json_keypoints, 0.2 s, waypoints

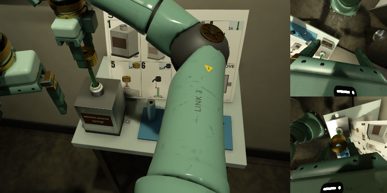R 525 -124 297, -1 0 -100, 97 -26 -1, 48. L 347 -39 337, 0 0 -100, 0 100 0, 110. Camera 74 -244 696, 61 -2 -79, -10 -99 -6
{"right": {"points": [525.4, -123.7, 417.1, 491.7, -115.2, 297.3, 557.6, -132.7, 296.9]}, "left": {"points": [346.8, -38.6, 457.0, 346.7, 26.5, 337.0, 346.7, -103.5, 336.9]}}

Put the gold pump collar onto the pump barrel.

{"right": {"points": [525.1, -121.8, 406.5, 494.6, -113.8, 286.6, 554.8, -129.9, 286.4]}, "left": {"points": [346.6, -38.9, 457.1, 346.4, 26.2, 337.1, 346.5, -103.8, 337.1]}}
